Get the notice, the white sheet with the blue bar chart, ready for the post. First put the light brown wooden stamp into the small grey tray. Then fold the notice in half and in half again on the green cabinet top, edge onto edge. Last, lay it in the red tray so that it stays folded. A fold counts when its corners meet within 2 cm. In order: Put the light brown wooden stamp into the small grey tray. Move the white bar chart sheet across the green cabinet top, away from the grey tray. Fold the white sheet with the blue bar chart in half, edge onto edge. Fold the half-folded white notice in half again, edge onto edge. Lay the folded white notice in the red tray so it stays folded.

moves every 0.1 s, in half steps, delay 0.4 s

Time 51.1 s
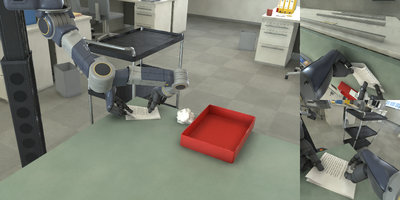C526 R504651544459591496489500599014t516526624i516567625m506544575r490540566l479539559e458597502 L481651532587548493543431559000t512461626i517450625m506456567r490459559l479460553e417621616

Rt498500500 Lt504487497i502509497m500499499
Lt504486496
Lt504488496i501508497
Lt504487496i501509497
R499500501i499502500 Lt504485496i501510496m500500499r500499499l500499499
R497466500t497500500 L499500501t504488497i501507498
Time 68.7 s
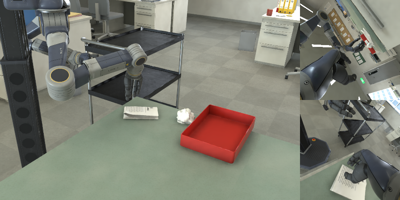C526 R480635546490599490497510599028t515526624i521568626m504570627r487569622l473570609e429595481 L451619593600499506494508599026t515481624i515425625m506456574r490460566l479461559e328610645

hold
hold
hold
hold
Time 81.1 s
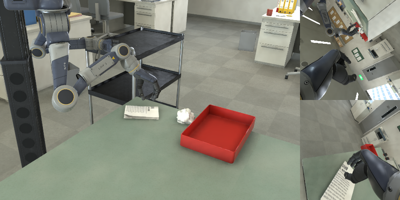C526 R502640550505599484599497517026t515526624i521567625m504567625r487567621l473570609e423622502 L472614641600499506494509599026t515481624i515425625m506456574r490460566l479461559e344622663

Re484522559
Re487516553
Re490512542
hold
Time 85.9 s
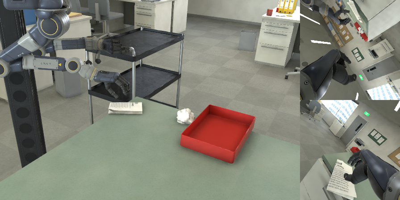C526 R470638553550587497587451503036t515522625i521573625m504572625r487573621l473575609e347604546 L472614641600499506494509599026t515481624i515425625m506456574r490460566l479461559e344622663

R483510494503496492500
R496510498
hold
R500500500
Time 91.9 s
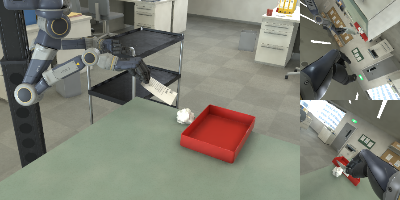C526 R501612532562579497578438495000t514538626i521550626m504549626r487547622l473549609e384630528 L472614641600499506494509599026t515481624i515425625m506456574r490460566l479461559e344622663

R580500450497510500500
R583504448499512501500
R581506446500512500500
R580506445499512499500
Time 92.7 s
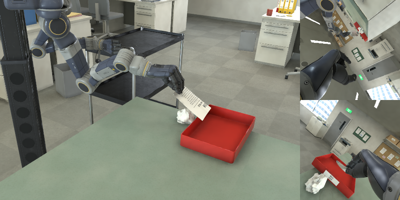C526 R534612510558580488578441482000t514538626i521550626m504549626r487547622l473549609e436627564 L472614641600499506494509599026t515481624i515425625m506456574r490460566l479461559e344622663

R541542473
R525556482
R512558489
R504544493500502500500
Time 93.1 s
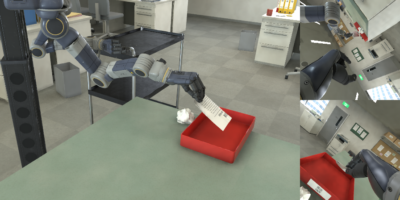C526 R551615498556581484578441477000t514538626i521550626m504549626r487547622l473549609e452619561 L472614641600499506494509599026t515481624i515425625m506456574r490460566l479461559e344622663

R501524499
hold
R497500500
hold
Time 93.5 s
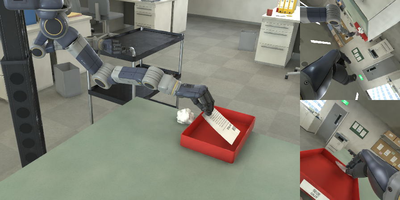C526 R558626494556581482577441476000t514538626i521550626m504549626r487547622l473549609e454619557 L472614641600499506494509599026t515481624i515425625m506456574r490460566l479461559e344622663

hold
hold
hold
R496496501
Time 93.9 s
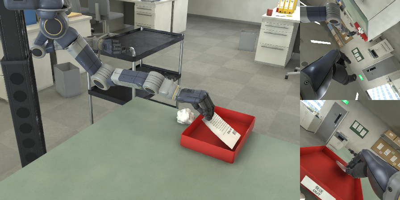C526 R559630493556581482577441475000t514538626i521550626m504549626r487547622l473549609e453620556 L472614641600499506494509599026t515481624i515425625m506456574r490460566l479461559e344622663

hold
hold
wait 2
R500518497
R503536497i499491497
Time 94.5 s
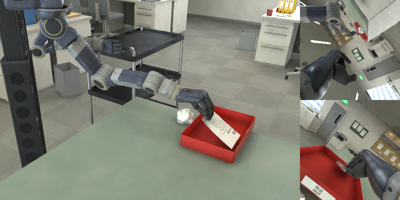C526 R558629493556581482577441475000t514538626i521550626m504549626r487547622l473549609e453620556 L472614641600499506494509599026t515481624i515425625m506456574r490460566l479461559e344622663

R507538496504500507500t501513496i500495498m500499498r500502500l499502500
R510530496507500516500t501507498i500499499m500502499r500505500l499505500e530476502
R511524498506500524500t501494499i500509500m500512499r500512500l499514500
R507518502507500529500t500500499i499502499m501504499r500506500l500505500
R491502508506500519500t500491499i499510499m501512500r500510500l501510500
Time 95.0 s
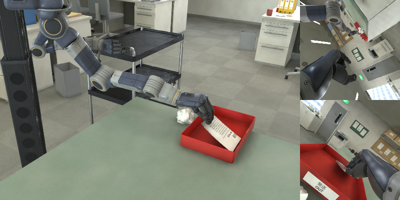C526 R559635493555582482578442475000t514538626i521551626m504549626r487547622l473549609e452621555 L472614641600499506494509599026t515481624i515425625m506456574r490460566l479461559e344622663

R477488516t500485499i500515499m500513500r500511500l500512500
R480488513t500484500i500516500m500515500l500513500
Rt500489500r500509500l501509500
Rr500508500l501506500
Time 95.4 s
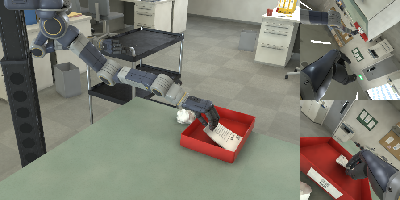C526 R561640493540591488587458472004t515537625i521556625m504557625r487556622l472558609e460614555 L472614641600499506494509599026t515481624i515425625m506456574r490460566l479461559e344622663

Rl500504500
hold
hold
R497468500
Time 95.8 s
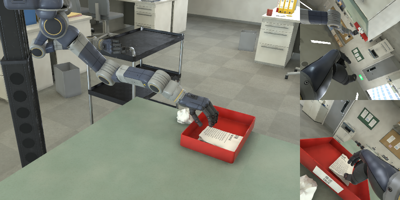C526 R558639495539591488587459472035t515522624i521572625m504572625r487568622l473572609e458615557 L472614641600499506494509599026t515481624i515425625m506456574r490460566l479461559e344622663

R493440498t500499500i500502500m500502500r500502500l500502500
R482434492500502503500
R467444482501504504500t500496500i500504500m500504500r500504500l500504500e517482506
R453452473503506506500t500496500m500504500l500504500
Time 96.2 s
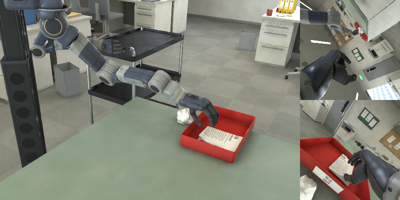C526 R558638495539591488587460472036t515521624i521572625m504572625r487573622l472575609e458615557 L472614641600499506494509599026t515481624i515425625m506456574r490460566l479461559e344622663

R440458468504506510500t500496500i500503500m500504500r500503500l500504500
R433458464502506511500t500495500i500504500m500504500r500504500l500504500
R435460462504506510500
R454474474503504506500
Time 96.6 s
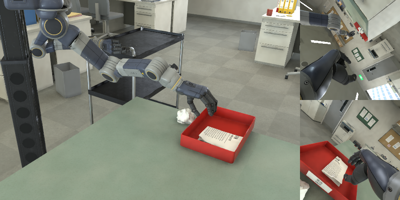C526 R553625492537592488587461470041t515519624i521575625m504575625r487576622l472578610e462611559 L472614641600499506494509599026t515481624i515425625m506456574r490460566l479461559e344622663

R476486486
R490494495
hold
hold
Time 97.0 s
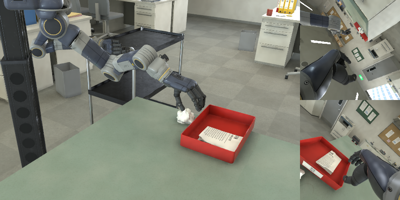C526 R539616485530595489588468465051t515514624i521580625m504580625r487580622l472582610e464610556 L472614641600499506494509599026t515481624i515425625m506456574r490460566l479461559e344622663

R508506509497486503500t500502500r500499500l500499500
R518512519491470505500t500503500i500497500m500497500r500497500l500497500
R523514522490464507500t500506500i500498500m500499500e508494485
R525516524490464507500t500503500i500497500m500497500r500497500
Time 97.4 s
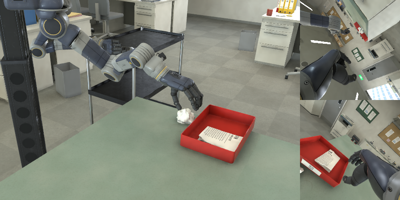C526 R537616484529595488588469465052t515513624i521580625m504580625r487580622l472582610e464609556 L472614641600499506494509599026t515481624i515425625m506456574r490460566l479461559e344622663

R523516522491466505500t500503500m500499500r500498500l500498500
R523514522491466505500t501506500i500496500m500498500r500497500l500497500
R523512522491464505500t500499500i501500500m499500500r500497500
R522514523491464505500t500504500i500497500m500498500r500496500l500496500
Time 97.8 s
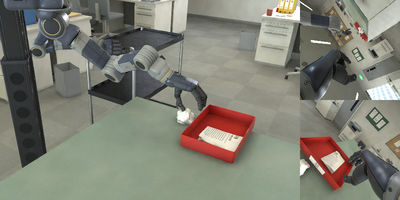C526 R542618488527596489595471487046t515517624i521578625m504578625r487578622l472580610e465609553 L472614641600499506494509599026t515481624i515425625m506456574r490460566l479461559e344622663

R522514523491466505500t500501500i500497500m500497500l500498500
R522514523491466505500t500504500i500495500m500495500r500497500l500496500
R523512522490466504500t500502500i500496500m500495500r500498500
R523514522490466504500i500499500m501500500r500497500l501496500
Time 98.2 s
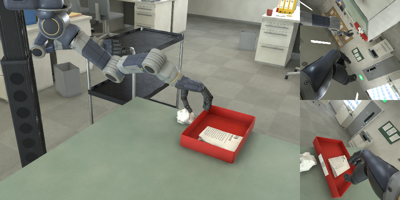C526 R547622493525596489596476515041t515520624i521576625m504577625r487575622l472577610e467607548 L472614641600499506494509599026t515481624i515425625m506456574r490460566l479461559e344622663

R519514520491464505500t500506499i500497500m500499500
R519514520490464507500t500499500i500499500r500497500l500497500
R519518518490466504500t500503500i500497500m500498500
R518528516490466504500i500498500m500497500
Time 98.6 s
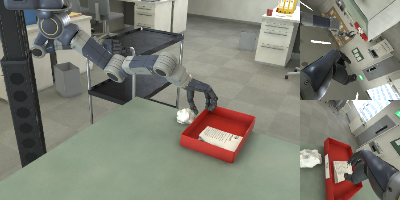C526 R553626497524596489589483541033t515523624i521571625m504572625r487571622l472573610e469604543 L472614641600499506494509599026t515481624i515425625m506456574r490460566l479461559e344622663

R518544513490466501500t500502500m500499500
R517554512492468500500t500506499i500496499m500498500
R508542506494480500500t500501500i500499500m499500500
R501518501t500504500i500498500m500499500
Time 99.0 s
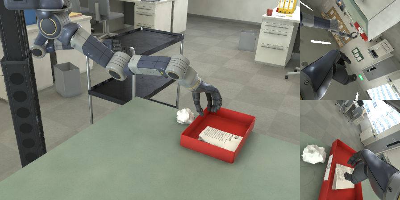C526 R558630502523597488575490565030t515525624i521569625m504571625r487568622l472570610e472600537 L472614641600499506494509599026t515481624i515425625m506456574r490460566l479461559e344622663

Rt500497500i500502500m500498500
R496500501t500497500i500501500
hold
hold
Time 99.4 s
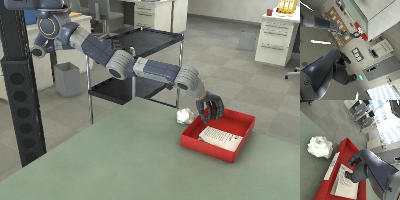C526 R561640503524596487561495579024t515529624i521566625m504569625r487568622l472570610e473596530 L472614641600499506494508599026t515481624i515425625m506456574r490460566l479461559e344622663

R500518503
R501538504
R498538504
R499526501
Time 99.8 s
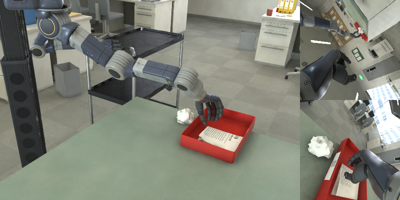C526 R561641503525596487561495579026t515526624i521567625m504568625r487568622l472570610e473596530 L472614641600499506494509599026t515481624i515425625m506456574r490460566l479461559e344622663

R497520500
R497518500
R499512501r500497500l500498500
R499512501t500504500i500498500m500499500r500495500l500495500
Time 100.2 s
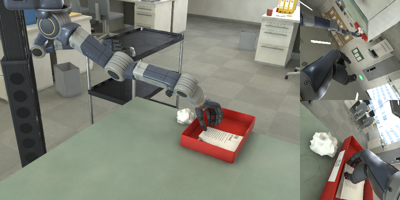C526 R561648504524596487562495579026t515526624i521567625m504567625r487568622l472570610e472597530 L472614641600499506494509599026t515481624i515425625m506456574r490460566l479461559e344622663

Rt501508498i500496499m500498499
Rt501511498i500495499m500497499
Rt501509498i500495499r500498500
Rt501503500i500497500m500499500
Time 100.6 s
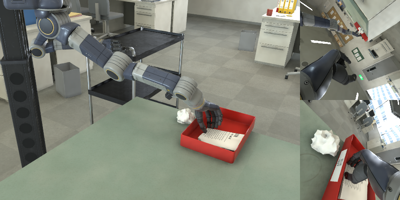C526 R561650504525596487562495578026t515526624i521567625m504567625r487567622l472569610e472598529 L472614641600499506494509599026t515481624i515425625m506456574r490460566l479461559e344622663

Rt500495502i500500501m500501501r500498500l501498500
R494504497t500493502i500501501m500501501
R496476496m500500501r500498500l500498500
R497444497t500496501l500498500e511486512
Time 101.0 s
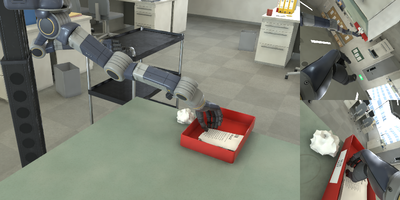C526 R562650504525596487562494579013t516536622i521564624m504565624r487563622l472565610e472597529 L472614641600499506494509599026t515481624i515425625m506456574r490460566l479461559e344622663

R496422498t500496501i500502500m500502500r500507500l500506500e514482517
R486422502501502499500t500495501i500504500m500504500r500509500l501508500
R461430496506510500500t500494500i500505500m500505500r500510500l501508500
R435438489511520503500t500497500i500503500m500503500r500505500l500505499
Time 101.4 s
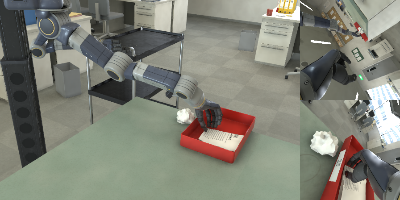C526 R562646503525596487562495579020t516530624i521565625m504565625r487560622l472563610e472597529 L472614641600500506494509599026t515481624i515425625m506456574r490460566l479461559e344622663

R421446486514524503500t500495500i500505500m500505500r500506500l499507500
R416450483515524502500t500497500i500503500m500503500r500503500l499505500
R412450481517526503500t500493500i500507500m500506500r500506500l500507500
R412450481515526505500t500497500i500503500m500503500r500502500l500502500e494510514
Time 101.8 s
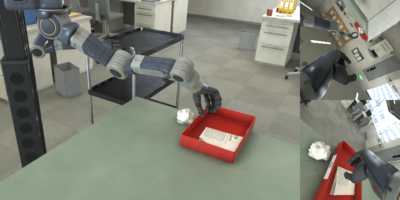C526 R556630503524596488566492575030t515524624i521569625m504569625r487570622l473570610e473597534 L472614641600499506494509599026t515481624i515425625m506456574r490460566l479461559e344622663

R414448481515526505500t500493500i500507500m500507500r500507500l500507500
R420452482515524505500
R448470488510514502500
R482490495504504502500t500498500
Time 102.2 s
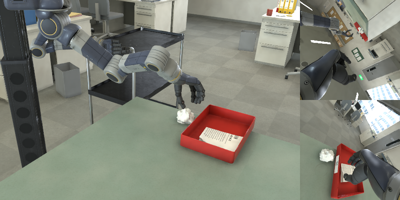C526 R537619499522597495579485559040t515519624i521575625m504574625r487575622l472577609e470604539 L472614641600499506494509599026t515481624i515425625m506456574r490460566l479461559e344622663

hold
hold
hold
hold
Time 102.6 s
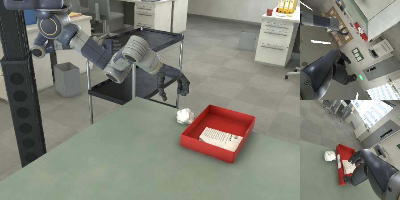C526 R524611497520598501587482546051t515514624i521580625m504580625r487581622l472583610e469604540 L472614641600499506494509599026t515481624i515425625m506456574r490460566l479461559e344622663

hold
hold
hold
hold
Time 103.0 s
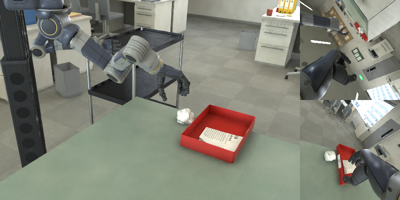C526 R524611497519598501587482547052t515514624i521580625m504580625r487581622l472583610e469604540 L472614641600499506494509599026t515481624i515425625m506456574r490460566l479461559e344622663

hold
hold
hold
hold
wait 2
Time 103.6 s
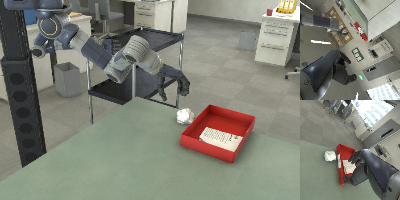C526 R524611496519598501587482547052t515514624i521580625m504580625r487581622l472583610e469604540 L472614641600499506494509599026t515481624i515425625m506456574r490460566l479461559e344622663

hold
hold
hold
hold
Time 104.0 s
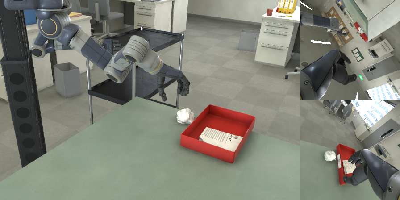C526 R524611496519598501587482547052t515514624i521580625m504580625r487581622l472583610e469604540 L472614641600499506494509599026t515481624i515425625m506456574r490460566l479461559e344622663

done
